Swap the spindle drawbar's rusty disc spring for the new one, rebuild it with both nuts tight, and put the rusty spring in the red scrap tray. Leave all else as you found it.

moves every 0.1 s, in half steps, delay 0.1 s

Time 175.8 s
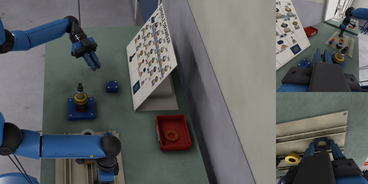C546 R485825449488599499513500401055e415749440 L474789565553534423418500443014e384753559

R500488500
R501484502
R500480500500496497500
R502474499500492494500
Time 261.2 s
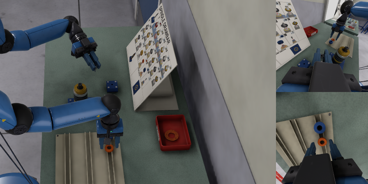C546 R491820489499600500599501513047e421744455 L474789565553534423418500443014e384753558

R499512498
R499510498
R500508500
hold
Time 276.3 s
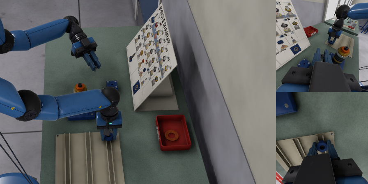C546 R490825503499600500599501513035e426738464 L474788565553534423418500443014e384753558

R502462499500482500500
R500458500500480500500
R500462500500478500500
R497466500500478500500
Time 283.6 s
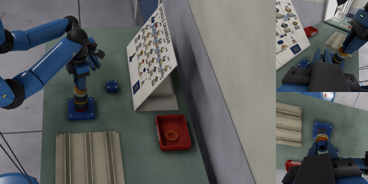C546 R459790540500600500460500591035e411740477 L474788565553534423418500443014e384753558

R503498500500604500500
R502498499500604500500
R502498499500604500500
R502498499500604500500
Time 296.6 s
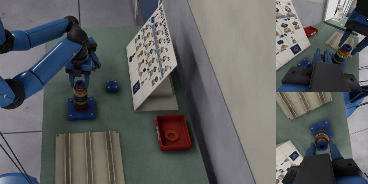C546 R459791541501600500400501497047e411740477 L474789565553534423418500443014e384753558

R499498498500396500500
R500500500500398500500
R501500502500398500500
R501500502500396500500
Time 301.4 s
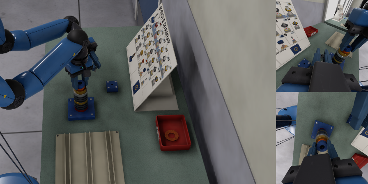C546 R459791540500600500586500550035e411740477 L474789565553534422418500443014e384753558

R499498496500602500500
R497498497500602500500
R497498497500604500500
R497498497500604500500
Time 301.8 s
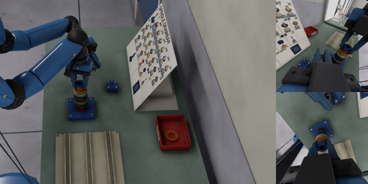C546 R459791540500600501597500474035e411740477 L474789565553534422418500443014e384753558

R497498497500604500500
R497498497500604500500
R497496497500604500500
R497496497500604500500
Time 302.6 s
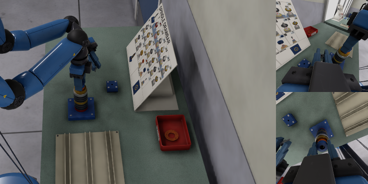C546 R459791541501600500482500402035e411740477 L474789565553534422418500443014e384753558

R496498498500602500500
R497498500500602500500
R497498500500604500500
R497498500500604500500
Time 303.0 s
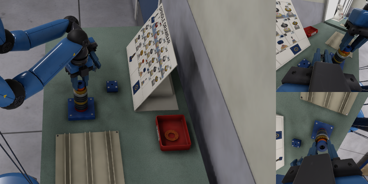C546 R459791541501600500412500452035e411740477 L474789565553534423418500443014e384753558

R497498500500604500500
R497498500500600500500
R497498500500578500500
R499498498500550500500
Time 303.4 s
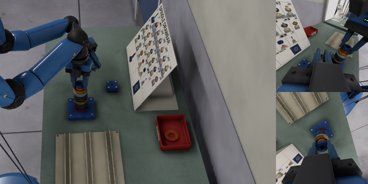C546 R459791541500600499403500525035e411740477 L474789565553534423418500443014e384753558

R500498500500526500500
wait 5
R500496500
hold
hold
hold
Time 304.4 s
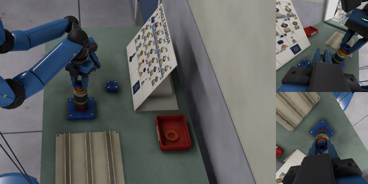C546 R460791541500600499409500541035e411740477 L474789565553534423418500443014e384753558

hold
hold
hold
hold
R500496500500500500514
R500496500500500500512
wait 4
R499500498500494500500
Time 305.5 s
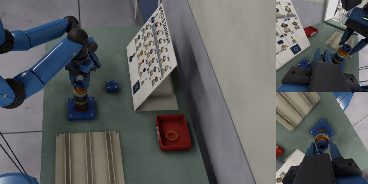C546 R460791541500600499409500541047e411740477 L474789565553534423418500443014e384753558

R499500498500480500500
R500500500500458500500
R500500500500428500500
R500500500500404500500
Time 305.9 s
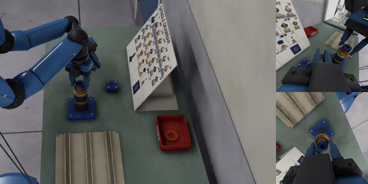C546 R460791541500600499403500525047e411740477 L474789565553534423418500443014e384753558

R499500498500398500500
R497500500500396500500
R500500500500396500500
R500500500500396500500
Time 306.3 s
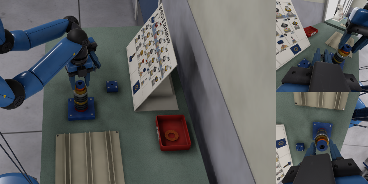C546 R459791541501600500412501452047e411740477 L474789565553534423418500443014e384753558

R500498500500398500500
R500498500500396500500
R500500500498396501500
R500500500498398501500
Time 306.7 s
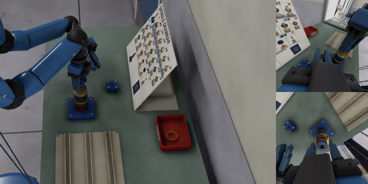C546 R459791541501600500473501404047e411740477 L474789565553534423418500443014e384753558

R500498500500396500500
R499498498500396500500
R499500498500398500500
R500500500500396500500
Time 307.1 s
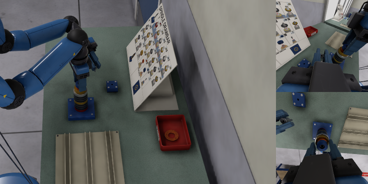C546 R459791540500600500549500413047e411740477 L474789565553534423418500443014e384753558

R500500500500396500500
R497500500500398500500
R499500498500398500500
R500498500500396500500
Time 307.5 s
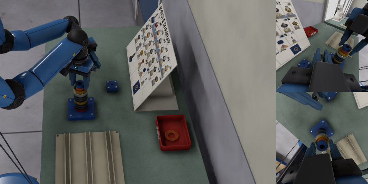C546 R459791540500600500596500474047e411740477 L474789565553534423418500443014e384753558

R500498500500396500500
R500500500500396500500
R500500500500396500500
R500498500500396500500
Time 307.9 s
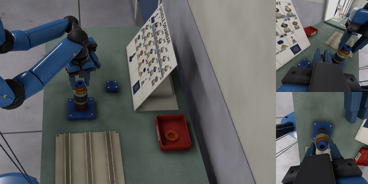C546 R459791540499600500586500551047e411740477 L474789565553534423418500443014e384753558

R500498500500396500500
R500500500500398500500
R500500500500398500500
R500500500502396499500
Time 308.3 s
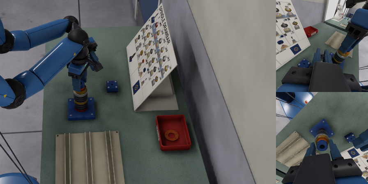C546 R460791540499600500524501597047e411740477 L474789565553534423418500443014e384753558

R500498500502396499500
R499500498500408500500
R499500498500434500500
R499500498500460500500
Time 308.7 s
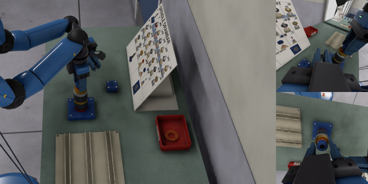C546 R460791541500600500451500587047e411740477 L474789565553534423418500443014e384753558

hold
hold
R500500500500500500460
R500500500500500500460
R500498500500500500460
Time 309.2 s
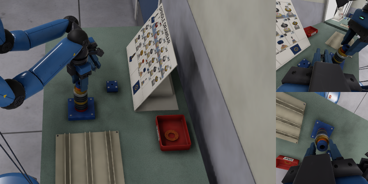C546 R460791541500600500436500577047e411740477 L474789565553534423418500443014e384753558

hold
R500500500500500500460
R500500500
hold
R500500500500512500500
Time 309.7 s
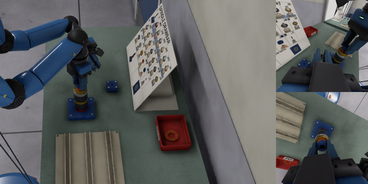C546 R460791541500600500436500577035e411740477 L474788565553534423418500443014e384753558

R500500500500530500500
R500500500500554500500
R500500500500578500500
R500500500500590500500
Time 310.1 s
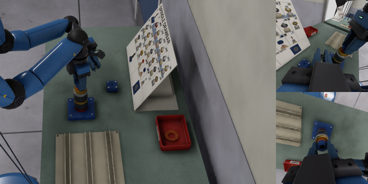C546 R460791540500600500455500589035e411740477 L474789565553534423418500443014e384753558

R500500500500592500500
R500498500500592500500
R500498500500592500500
R500498500500592500500
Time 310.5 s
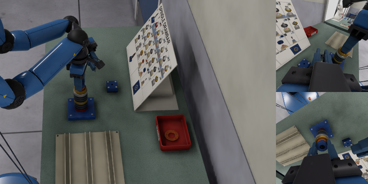C546 R460791540500600500523500597035e411740477 L474789565553534423418500443014e384753558

R500498500500592500500
R500498500500590500500
R499498498500592500500
R499498498500592500500
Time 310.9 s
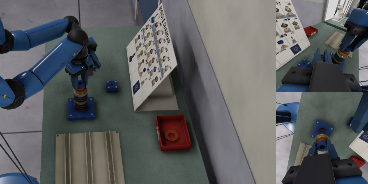C546 R459791540500600500580500560035e411740477 L474789565553534423418500443014e384753558

R499498498500590500500
R499498498500572500500
R499498498500550500500
R499498498500526500500
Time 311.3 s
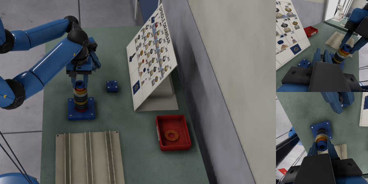C546 R459791540500600500600500499035e411740477 L474789565553534423418500443014e384753558

R499498498500510500500
hold
hold
hold
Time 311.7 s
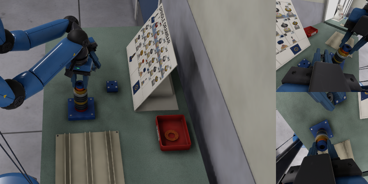C546 R459791540500600500599500487035e411740477 L474789565553534423418500443014e384753558

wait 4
R499498498500514500500
R499498498500534500500
R499498498500556500500
R499500498500572500500
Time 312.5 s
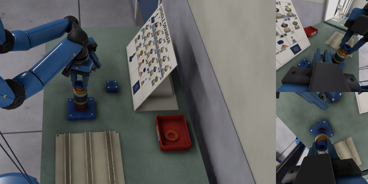C546 R459791540500600500595500469035e411740477 L474789565553534423418500443014e384753558

R497500497500580500500
R497500497500582500500
R499500498500582500500
R499500498500582500500
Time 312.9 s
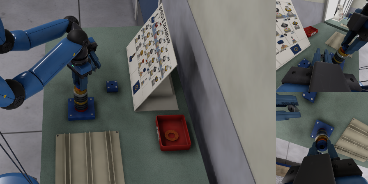C546 R459791540500600500561500420035e411740477 L474789565553534423418500443014e384753558

R499500498500584500500
R499500498500584500500
R499500498500582500500
R499500498500582500500
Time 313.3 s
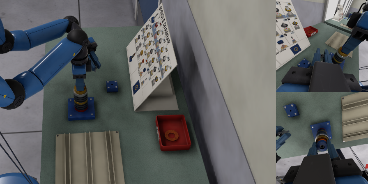C546 R459791541500600500501500400035e411740477 L474789565553534423418500443014e384753558

R499500498500582500500
R499500498500582500500
R499500498500582500500
R499498498500582500500
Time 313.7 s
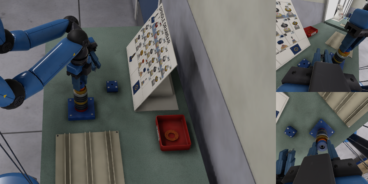C546 R459791541500600500442500418035e411740477 L474789565553534423418500443014e384753558

R499498498500582500500
R500498500500582500500
R500498500500582500500
R500500500500584500500
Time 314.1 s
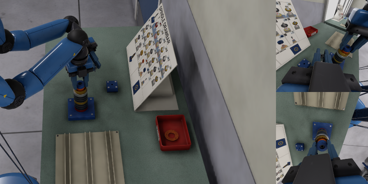C546 R459791541500600500405500468035e411740477 L474789565553534423418500443014e384753558

R500500500500584500500
R500500500500578500500
R500500500500562500500
R500498500500544500500
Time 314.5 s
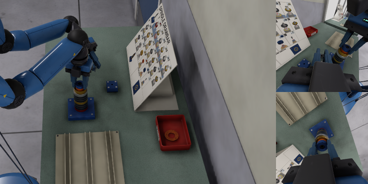C546 R459791541500600499404500527035e411740477 L474788565553534423418500443014e384753558

R500498500500522500500
hold
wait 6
R500498500500500500514
R500498500500500500512
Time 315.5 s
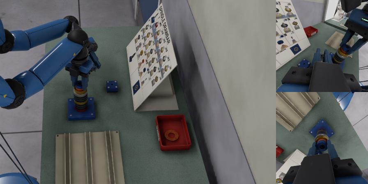C546 R460791541500600499409500541035e411740477 L474789565553534423418500443014e384753558

hold
hold
hold
R499500498500486500500
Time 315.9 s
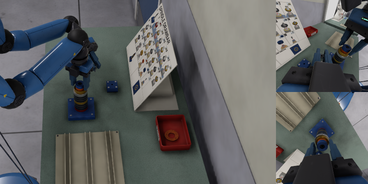C546 R460791541500600499409500541047e411740477 L474789565553534423418500443014e384753558

R499500498500468500500
R500500500500440500500
R500500500500414500500
R500500500500402500500
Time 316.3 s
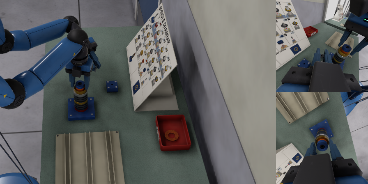C546 R460791541500600500400500507047e411740477 L474789565553534423418500443014e384753558

R500500500500400500500
R500500500500400500500
R500500500500400500500
R500500500500400500500
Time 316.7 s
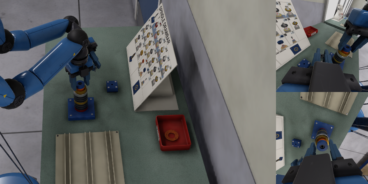C546 R459791541501600500423500436047e411740477 L474789565553534423418500443014e384753558

R500500500500400500500
R499500498500400500500
R499500498500400500500
R499500498500400500500
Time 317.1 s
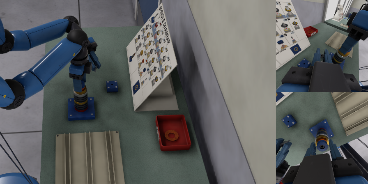C546 R459791541501600500489500401047e411740477 L474789565553534423418500443014e384753558

R500500500500400500500
R500500500498400501500
R500500500498400501500
R498498501500400500500
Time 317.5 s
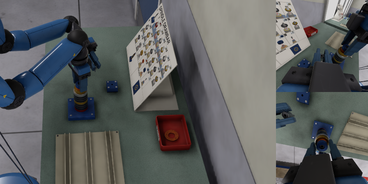C546 R459791540500600500561500421047e411740477 L474789565553534423418500443014e384753558

R500498500500400500500
R499498498500400500500
R499498498500400500500
R500500500500400500500
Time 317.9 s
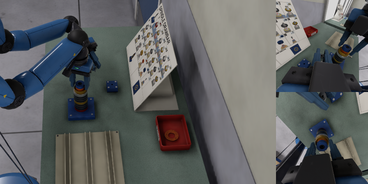C546 R459791540500600500599500485047e411740477 L474789565553534423418500443014e384753558

R500500500500400500500
R500498500500400500500
R500498500500400500500
R500500500500400500500
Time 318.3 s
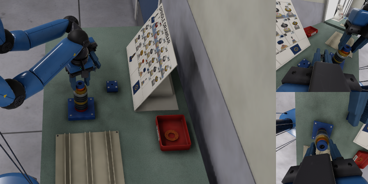C546 R460791540499600500581501558047e411740477 L474789565553534423418500443014e384753558

R499500498500400500500
R499500498500400500500
R497500500500404500500
R498500501500426500500
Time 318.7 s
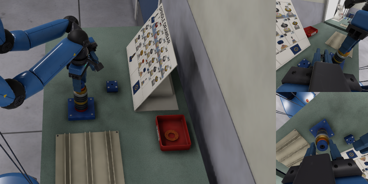C546 R460791540500600499519501598047e411740477 L474789565553534423418500443014e384753558

R500498500500450500500
R500498500500474500500
hold
R500500500
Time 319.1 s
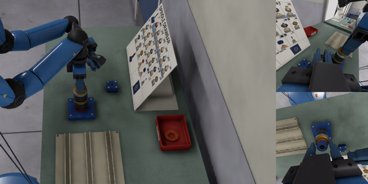C546 R460791540500600499487501599047e411740477 L474789565553534423418500443014e384753558

R500500500502502499460
R500500500502500499460
R499500498500500500460
hold
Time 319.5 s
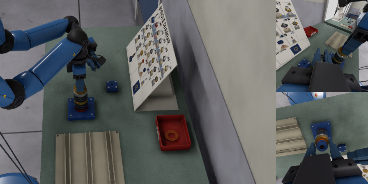C546 R460791540500600500486500599047e411740477 L474789565553534423418500443014e384753558

R500500500500500500460
R500500500500500500490
R500500500500502500490
R500498500500514500490
R500498500500530500500
